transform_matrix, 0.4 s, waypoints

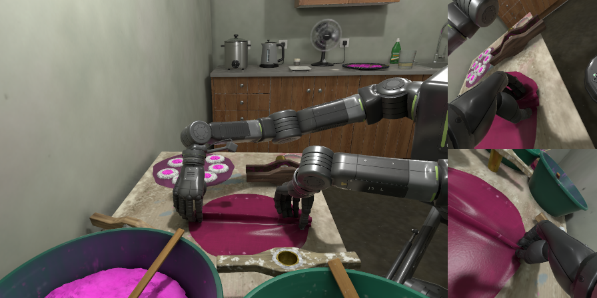R 637 -439 16, 0 0 -100, 72 69 0, 0, tips 16 37 125, 22 51 126, 4 49 126, -12 47 122, -27 49 109. L 443 -261 15, 0 0 -100, 51 86 0, 38, tips 15 -19 125, 21 -73 125, 4 -71 125, -12 -66 122, -28 -70 109. Camera 1009 139 476, -59 -72 -36, -77 64 -3
right matrix: -0.693 0.721 0.001 0.637 0.721 0.693 -0.001 -0.439 -0.002 0.000 -1.000 0.016; gripper: 0.000; thumb: 0.016 0.037 0.125; index: 0.022 0.051 0.126; middle: 0.004 0.049 0.126; ring: -0.012 0.047 0.122; little: -0.027 0.049 0.109
left matrix: -0.860 0.510 0.000 0.443 0.510 0.860 -0.003 -0.261 -0.002 -0.003 -1.000 0.015; gripper: 0.038; thumb: 0.015 -0.019 0.125; index: 0.021 -0.073 0.125; middle: 0.004 -0.071 0.125; ring: -0.012 -0.066 0.122; little: -0.028 -0.070 0.109

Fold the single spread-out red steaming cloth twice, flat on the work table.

right matrix: -0.694 0.720 -0.002 0.637 0.720 0.694 -0.002 -0.440 0.000 -0.002 -1.000 0.012; thumb: 0.016 0.048 0.122; index: 0.020 0.043 0.123; middle: 0.004 0.045 0.124
left matrix: -0.860 0.510 0.003 0.444 0.510 0.860 0.003 -0.260 -0.001 0.004 -1.000 0.012; gripper: 0.023; thumb: 0.015 -0.027 0.125; index: 0.021 -0.066 0.125; middle: 0.004 -0.063 0.125; ring: -0.012 -0.056 0.122; little: -0.028 -0.062 0.109
